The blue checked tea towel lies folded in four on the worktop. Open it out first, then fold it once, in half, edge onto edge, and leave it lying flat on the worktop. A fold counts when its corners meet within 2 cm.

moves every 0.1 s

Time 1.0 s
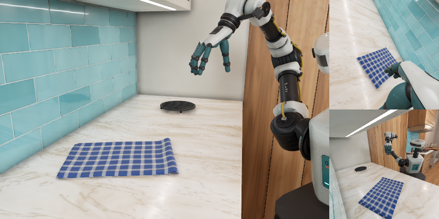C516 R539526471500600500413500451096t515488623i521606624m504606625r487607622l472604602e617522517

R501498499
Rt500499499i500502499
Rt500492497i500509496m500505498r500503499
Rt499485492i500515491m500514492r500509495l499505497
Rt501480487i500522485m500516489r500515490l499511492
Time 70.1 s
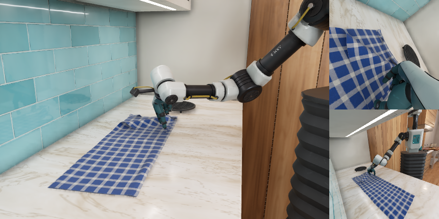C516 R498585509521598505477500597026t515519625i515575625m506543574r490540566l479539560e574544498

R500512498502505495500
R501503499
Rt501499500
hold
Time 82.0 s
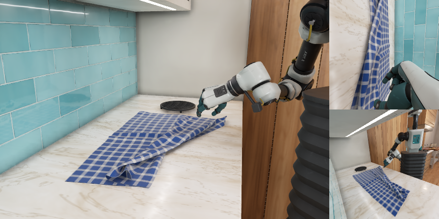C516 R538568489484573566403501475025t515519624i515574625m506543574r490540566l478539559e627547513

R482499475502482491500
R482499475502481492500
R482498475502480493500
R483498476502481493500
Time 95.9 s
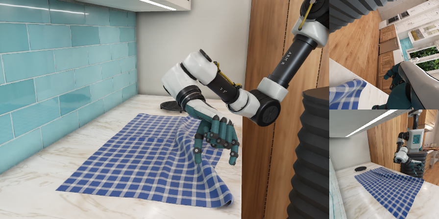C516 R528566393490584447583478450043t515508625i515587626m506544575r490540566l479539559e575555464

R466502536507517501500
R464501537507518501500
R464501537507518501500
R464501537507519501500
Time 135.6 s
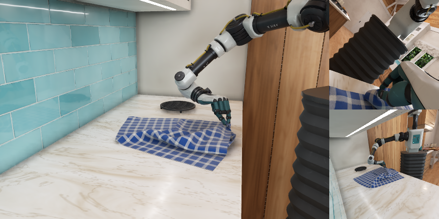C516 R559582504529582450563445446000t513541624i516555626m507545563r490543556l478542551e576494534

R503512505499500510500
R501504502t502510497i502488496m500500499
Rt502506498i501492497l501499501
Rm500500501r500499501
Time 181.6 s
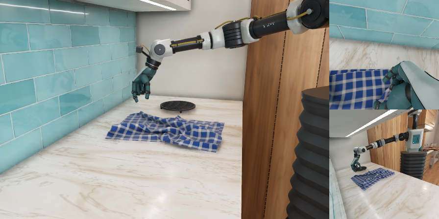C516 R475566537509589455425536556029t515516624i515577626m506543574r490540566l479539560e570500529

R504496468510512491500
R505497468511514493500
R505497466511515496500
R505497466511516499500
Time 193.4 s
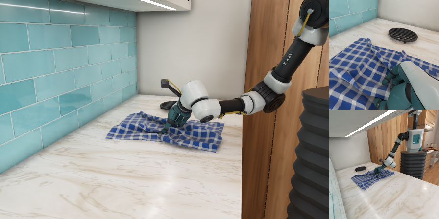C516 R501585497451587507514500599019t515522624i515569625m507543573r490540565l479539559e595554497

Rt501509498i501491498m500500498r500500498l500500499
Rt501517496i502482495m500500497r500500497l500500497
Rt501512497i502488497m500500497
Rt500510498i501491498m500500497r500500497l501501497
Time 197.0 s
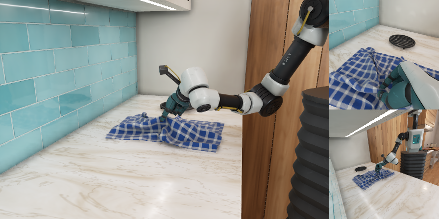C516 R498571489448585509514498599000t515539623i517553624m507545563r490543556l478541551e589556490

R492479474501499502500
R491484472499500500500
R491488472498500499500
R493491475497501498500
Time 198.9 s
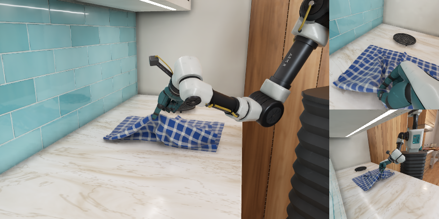C516 R492565470449586506513501599000t515539623i517553624m507545563r490543556l478541551e581557467

R493508475500499502500
R493511474500500501500
R494515477
R495517481500501499500
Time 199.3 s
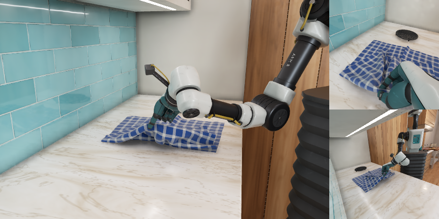C516 R489571460449586506514501599000t515539623i517553624m507545563r490543556l478541551e581557457

R497518485
R498515489500500499500
R499512491500500499500
R500506495
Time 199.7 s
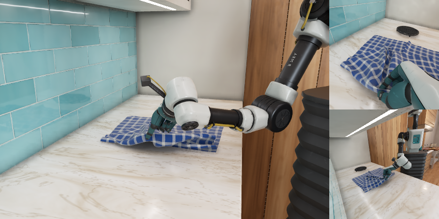C516 R488577456451587507514501599000t515539623i517553624m507545563r490543556l478541551e581557452

hold
R501499499
hold
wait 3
R502506502
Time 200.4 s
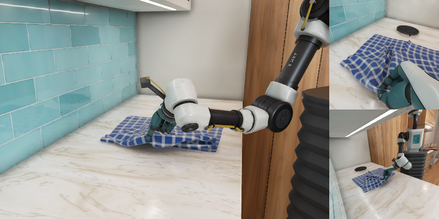C516 R488577456450587506514501599000t515539623i517553624m507545563r490543556l478541551e581556452

R503513505499499500500
R504515511
R505511516
R506507519
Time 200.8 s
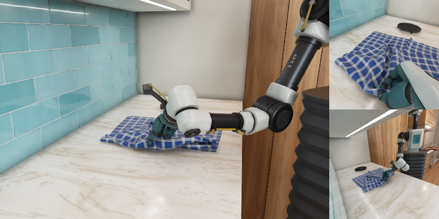C516 R489584461451587505513502599000t515539623i517553624m507545563r490543556l478541551e583558456

R507504520501501500500
R507502520
R506501517
R504500510
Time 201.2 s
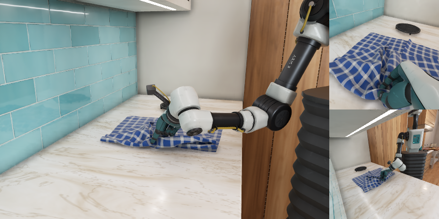C516 R491585469450587506514501599000t515539623i517553624m507545563r490543556l478541551e586559463

hold
hold
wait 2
Rt502512495i502488495m500500501r500500501l500500501
Rt501501499i500500499m499500504r500500504l501499504
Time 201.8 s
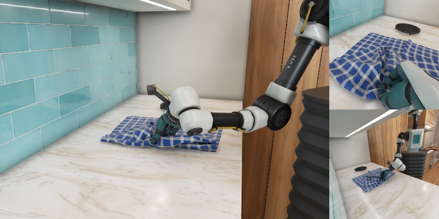C516 R491585469451587506514501599000t515539623i517553624m507545563r490543556l478541551e586559464

Rt500491501i499510501m499500507r500499506l501498507
Rt500489501i498513501m500499509r500498508
Rt500490501l500499504
Rm500499504r500499503
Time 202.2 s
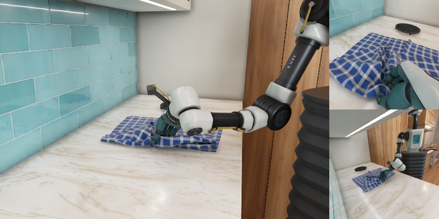C516 R491585469451587506514501599010t515529624i515564625m507544573r490541565l479539558e586559464

Rt500499500i500501500l500500501
R502498499t500497500i500503500
R505489499501500501500t500492500i500508500r500500501
R510478498t500493500
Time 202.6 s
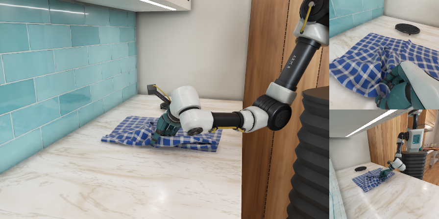C516 R492584469450587507514500599016t515525624i515568625m506543574r490541566l478539559e586559464

R512465498501500503500
R513457498501500504500
R511453498501500505500
R508456498501500505500
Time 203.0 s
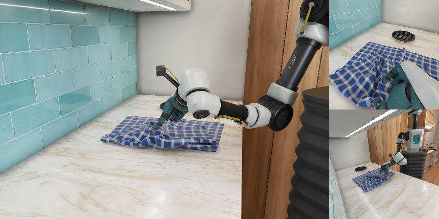C516 R496568468446584508514500599023t515521624i515573625m506543574r490541566l478539559e587560464

R504470499501500504500
R502486499
hold
hold
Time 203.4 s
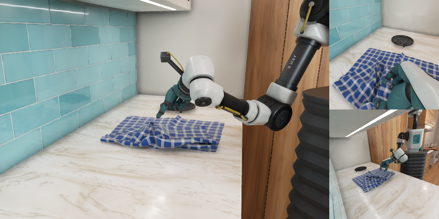C516 R497561468443582508514500599023t515521624i515573625m506543574r490541566l478539559e586559463

hold
R488501503502499500500t500497500i500503500
R474503506503497499500
R461505509503496498500
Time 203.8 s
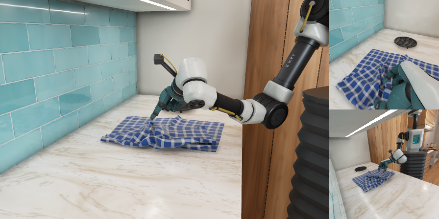C516 R490562470444582509512497599026t515518624i515576625m506543574r490541566l478539559e583558464

R455506511503495498500
R453507512503494498500
R452508512502494498500
R455510511501494497500
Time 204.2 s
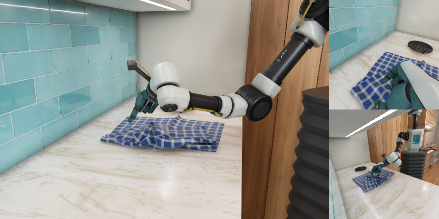C516 R471566475446584508504493600027t515518624i515576625m506543574r490541566l478539559e571552466

R460513510501494498500
R467515509500495498500
R472516508499495498500
R477514506499495498500
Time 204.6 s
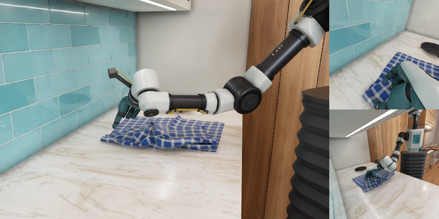C516 R457573479449586504497494600027t515518624i515576625m506543574r490541566l478539559e562545465

R483511505499496499500
R491506503
hold
hold
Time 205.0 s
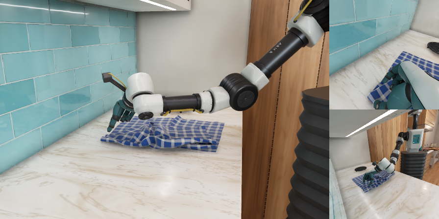C516 R453576480450587502494494600027t515518624i515576625m506543574r490541566l478539559e559542464

hold
hold
hold
R502498500
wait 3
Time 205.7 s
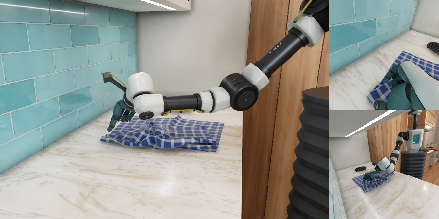C516 R454576480450586502494494600027t515518624i515576625m506543574r490541566l478539559e559543464

R501505498501500500500t500503500i500497500
R500512496502500500500t501511499i501490499m500500498r500500498l501500499
R499517495t500505500i500496500m500501500r500500499l501500500
R499516496t501511498i501490498m500500498r500500498l501500498
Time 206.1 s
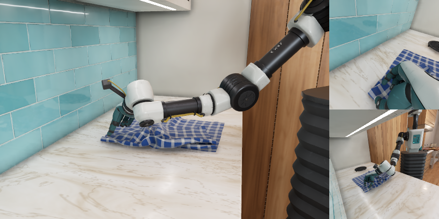C516 R453582479450587503494493600017t516525624i516570625m506544573r490541565l479539559e559542462

R500514498t499495501i499504501m500500501r500500501l500500501
R501511499
R502506500i499506501
R502503500
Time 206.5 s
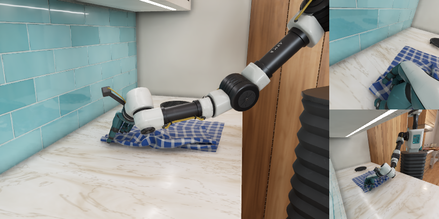C516 R453586478450586503494493600023t515521625i515573626m506543574r490541566l479539560e558542461

hold
hold
R501498499
hold
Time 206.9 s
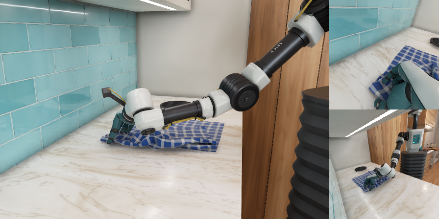C516 R453587478450587503494493600023t515520625i515573626m506543574r490541566l479539560e558542460

hold
Rt500505499i500496499
R502498499499500500500t501510498i501492498m500500498r500500498l500500498
Rt500504500i500498500m500500501r500499500l501500500
R502499499499500500500t501507499i501494499m500500499r500500498l501500499
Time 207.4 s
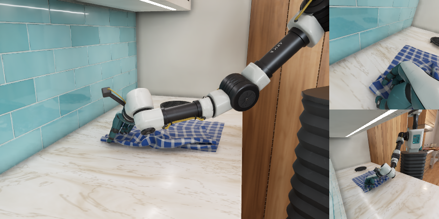C516 R453587478450587502494494600014t515527624i516568624m506543573r490540565l479539559e558542460

Rt500501501i499499501m500500501r500500501l500500501
R501499499499500500500t500502501i499498501
Rt499502501i499499501l500500501
R501498499499500500500t500503500i500495500
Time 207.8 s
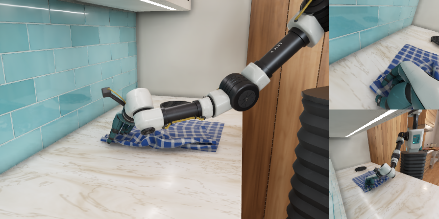C516 R453587478450587501494495600011t515529625i515567626m506543574r490540566l478539559e558542460

Rt500505499i501494499
R502498499t501511497i502489497m500500498r500500497l500500498
Rt501515496i502486496m500500497l501500497
R502498498t501513496i502489496m500500497r500500497
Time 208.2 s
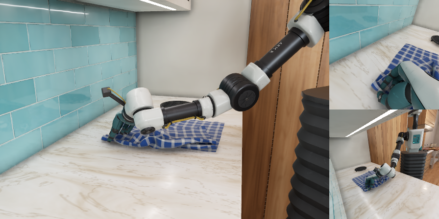C516 R453587477450587501494495600000t516539622i517555623m506543572r490540564l479539558e558542460

Ri501492497m500500497r500500497l501501497
R501498498t500509497i501491497m500500497
Rt501510497m500500497r500500497l500500498
Rt501510496m500500497r500501497l500500498
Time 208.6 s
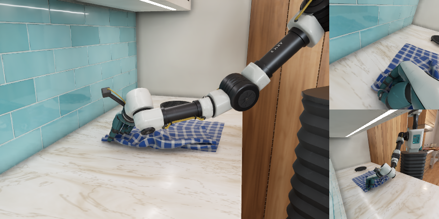C516 R453587477450587501494495600000t516540623i516555623m507543568r490540561l479540555e558542460

Rt501512496i502489496m500500497l500500498
R502496499m500500497r500501497l500501498
R502494499t501513495i502488495m500500497l500501498
R501491498t501514495i502487495m500501498r500501498
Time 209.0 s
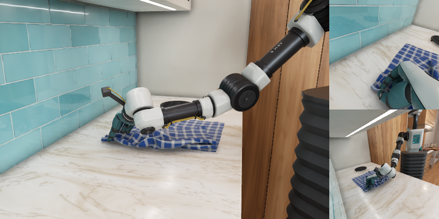C516 R453587477450587501494495600000t516540623i516555624m507544565r490541557l478541552e558542460

R500487496m500501498l500501499
R499487495m500501499r500501499
Rt502515494i503485494r500501499
Rt502516494
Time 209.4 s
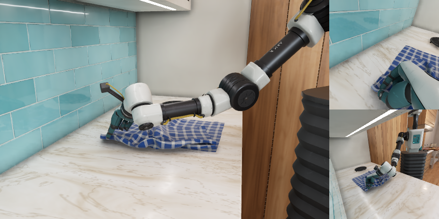C516 R452583475450587501494495600000t515540623i517555624m507545563r490542556l478542551e558541460

hold
hold
Ri501484493
hold
hold
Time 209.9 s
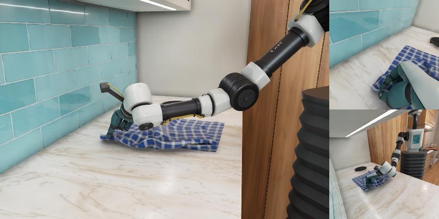C516 R452583475450587501494495600000t515541623i516555624m507545563r490543556l478542551e558541460

R500490498500498502500
R497483495501497502500
R495478493501496503500
R493479489500495503500
